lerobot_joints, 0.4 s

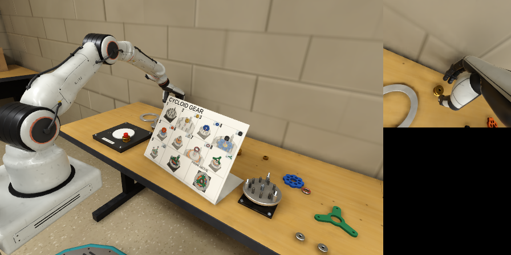R joints -6 54 61 -39 39 36, 887 51 69, 0 0 -100, 94 -34 0, 50, tips 21 31 177, 33 102 178, 9 103 178, -14 57 93, -30 55 84. Torso joints 507. Base. Camera -212 -624 565, 81 39 -43, 46 -89 5
{"j1.pos": -6.3, "j2.pos": 54.2, "j3.pos": 61.1, "j4.pos": -38.6, "j5.pos": 39.4, "j6.pos": 35.6, "grip.pos": 37, "thumb_x.pos": 21.3, "thumb_y.pos": 30.6, "thumb_z.pos": 176.7, "index_x.pos": 33.4, "index_y.pos": 102.0, "index_z.pos": 178.3, "middle_x.pos": 9.3, "middle_y.pos": 102.6, "middle_z.pos": 178.3, "ring_x.pos": -13.8, "ring_y.pos": 57.3, "ring_z.pos": 93.3, "little_x.pos": -30.4, "little_y.pos": 55.4, "little_z.pos": 84.2, "t1.pos": 506.9, "forward.pos": 0.0, "left.pos": 0.0, "turn_left.pos": 0.0}

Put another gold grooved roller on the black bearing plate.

{"j1.pos": -6.2, "j2.pos": 56.6, "j3.pos": 60.7, "j4.pos": -39.6, "j5.pos": 37.2, "j6.pos": 38.0, "grip.pos": 33, "thumb_x.pos": 21.4, "thumb_y.pos": 32.2, "thumb_z.pos": 176.7, "index_x.pos": 33.4, "index_y.pos": 100.6, "index_z.pos": 178.3, "middle_x.pos": 9.3, "middle_y.pos": 101.2, "middle_z.pos": 178.2, "ring_x.pos": -13.8, "ring_y.pos": 57.3, "ring_z.pos": 94.3, "little_x.pos": -30.4, "little_y.pos": 55.4, "little_z.pos": 85.2, "t1.pos": 506.9, "forward.pos": 0.0, "left.pos": 0.0, "turn_left.pos": 0.0}
